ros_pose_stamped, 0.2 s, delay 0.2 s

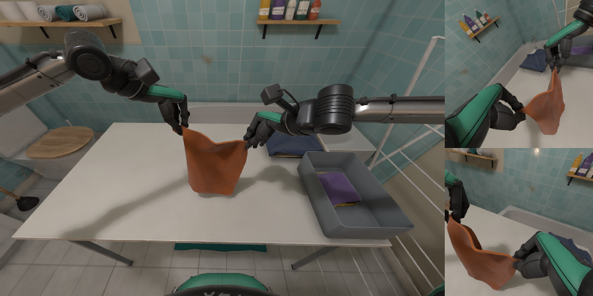R 431 -73 276, -1 45 -89, 100 6 2, 0, tips 14 41 124, 22 51 126, 4 48 126, -12 47 122, -27 49 110. L 438 110 320, -7 -11 -99, -84 54 0, 0, tips 16 -41 124, 22 -52 126, 8 -51 125, -12 -47 122, -28 -49 110. Base. Head 0 41. Camera 109 0 574, 71 0 -70, 0 -100 0
right_pose: {position: {x: 0.4308, y: -0.0730, z: 0.2764}, orientation: {x: -0.665, y: -0.711, z: -0.165, w: 0.159}}
right_gripper: {position: 0.0000}
right_thumb: {thumb_x: 0.0138, thumb_y: 0.0413, thumb_z: 0.1241}
right_index: {index_x: 0.0218, index_y: 0.0511, index_z: 0.1259}
right_middle: {middle_x: 0.0037, middle_y: 0.0483, middle_z: 0.1260}
right_ring: {ring_x: -0.0123, ring_y: 0.0472, ring_z: 0.1219}
right_little: {little_x: -0.0271, little_y: 0.0488, little_z: 0.1096}
left_pose: {position: {x: 0.4383, y: 0.1100, z: 0.3202}, orientation: {x: 0.478, y: -0.876, z: 0.032, w: 0.060}}
left_gripper: {position: 0.0000}
left_thumb: {thumb_x: 0.0157, thumb_y: -0.0409, thumb_z: 0.1244}
left_index: {index_x: 0.0217, index_y: -0.0522, index_z: 0.1262}
left_middle: {middle_x: 0.0083, middle_y: -0.0514, middle_z: 0.1250}
left_ring: {ring_x: -0.0123, ring_y: -0.0474, ring_z: 0.1220}
left_little: {little_x: -0.0279, little_y: -0.0486, little_z: 0.1095}
base: {forward: 0.0000, left: 0.0000, turn_left: 0.000}
head: {pan: -0.001, tilt: 0.721}

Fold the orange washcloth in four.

right_pose: {position: {x: 0.4270, y: -0.0789, z: 0.2873}, orientation: {x: -0.633, y: -0.761, z: -0.101, w: 0.102}}
right_thumb: {thumb_x: 0.0216, thumb_y: 0.0829, thumb_z: 0.0977}
right_index: {index_x: 0.0187, index_y: 0.0253, index_z: 0.1120}
right_middle: {middle_x: 0.0058, middle_y: 0.0340, middle_z: 0.1179}
right_ring: {ring_x: -0.0123, ring_y: 0.0474, ring_z: 0.1219}
right_little: {little_x: -0.0275, little_y: 0.0492, little_z: 0.1095}
left_pose: {position: {x: 0.4305, y: 0.1132, z: 0.3081}, orientation: {x: 0.565, y: -0.822, z: 0.036, w: 0.060}}
left_thumb: {thumb_x: 0.0215, thumb_y: -0.0845, thumb_z: 0.0976}
left_index: {index_x: 0.0181, index_y: -0.0246, index_z: 0.1120}
left_middle: {middle_x: 0.0048, middle_y: -0.0387, middle_z: 0.1180}
left_ring: {ring_x: -0.0123, ring_y: -0.0473, ring_z: 0.1220}
left_little: {little_x: -0.0278, little_y: -0.0486, little_z: 0.1095}
base: {forward: 0.0000, left: 0.0001, turn_left: 0.000}
